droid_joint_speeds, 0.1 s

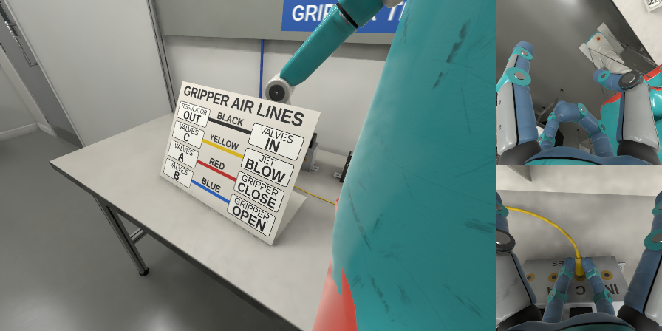R joints 48 80 -97 80 94 -39 57, 346 -589 54, 0 -6 -100, 68 -73 5, 95, tips 0 -96 108, 95 0 109, 0 13 126, -16 0 129. L joints 113 32 -58 72 -69 115 -17, 415 48 606, 0 0 -100, 0 -100 0, 50, tips 0 32 123, 73 0 123, 0 -32 123, 17 0 79. Torso joints 657. Base. Head -57 35. Camera 123 -73 408, 44 -69 -58, -84 -54 0

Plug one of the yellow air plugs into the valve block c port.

[0.00, 0.01, 0.00, 0.00, 0.01, 0.00, -0.01, 0.36, 0.000, 0.000, 0.000, 0.000, 0.000, 0.000, 0.000, 0.000, 0.000, 0.000, 0.000, 0.000, 0.00, 0.00, 0.00, 0.01, 0.00, 0.00, 0.01, 0.61, 0.000, 0.000, 0.000, 0.000, 0.000, 0.000, 0.000, 0.000, 0.000, 0.000, 0.000, 0.000, 0.000, 0.000, 0.000, 0.00, 0.00, 0.00]
